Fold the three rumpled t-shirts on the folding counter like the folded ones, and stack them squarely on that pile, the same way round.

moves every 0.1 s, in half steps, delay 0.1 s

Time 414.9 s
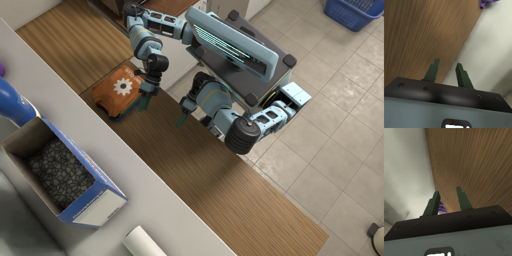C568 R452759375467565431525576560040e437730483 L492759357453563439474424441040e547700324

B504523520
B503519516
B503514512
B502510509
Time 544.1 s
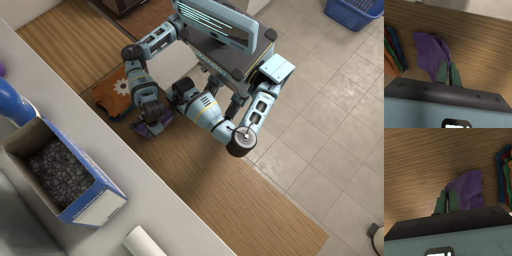C568 R457775359481598494434492574007e440736433 L485775383480598494566509426007e549729332

R474438531497502493500e476448539 L475436529495504497500
R473434535496506495500 L474436531495506497500
R471432536497508493500e480452544 L473436533493506496500
R471440536497508493500e483454543 L473440533494508494500e466456547
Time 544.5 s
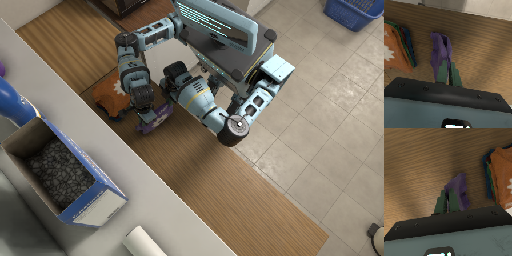C568 R451761365486599492435497576007e434727441 L479760389483598490565504424007e541719340

R470440533495508492500 L476440527494508494500
R472438530495508492500e489462536 L481438519495508497500e489444540
R474456524498514492500e495464530 L490454505495514497500e501454529
R477446514494522494500 L494448494494522499500
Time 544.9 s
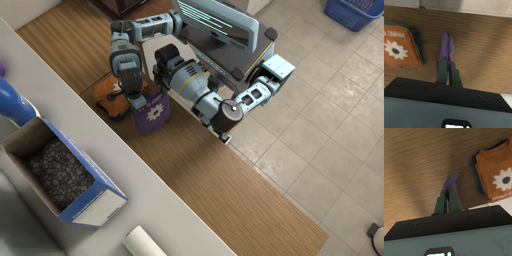C568 R444749373491599490439503579007e431718449 L474748395487598487560498420007e535710350

R477450507494528494500 L498452480492528497500e515464510
R476454501494530494500 L494454468492532497500e523462505
R475458499496532495500 L491456457492532497500
R476464497497532493500 L492462455493532496500
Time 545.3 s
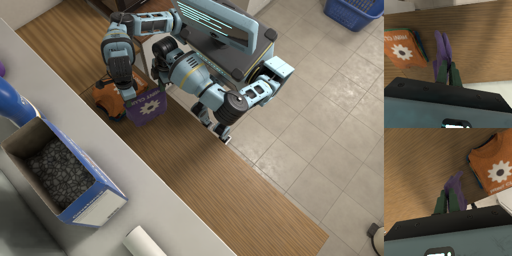C568 R439737375493599487456509589007e431711453 L472737391485598484544492410007e538701352

R479462496494532494500 L491462454494532499500
R482466498494532494500 L490468456494532499500
R486472503493532496500 L490474459492532497500e512492496
R488474504492532497500 L491474461491532499500e517484499
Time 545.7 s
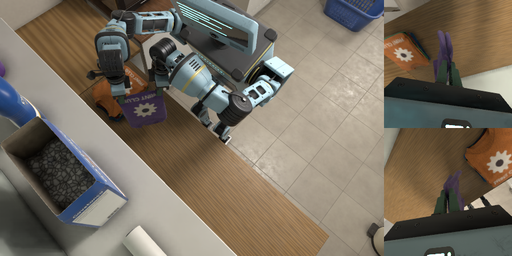C568 R435730374495599485479513597007e433708452 L471729382484597484521487403007e541700351

R488476504492530497500 L490476463492532502500e520480498
R491476504492530497500 L489478465492532502500
R491478504492532497500 L487478464492532502500
R491482504492532497500e503486511 L488482462493532500500
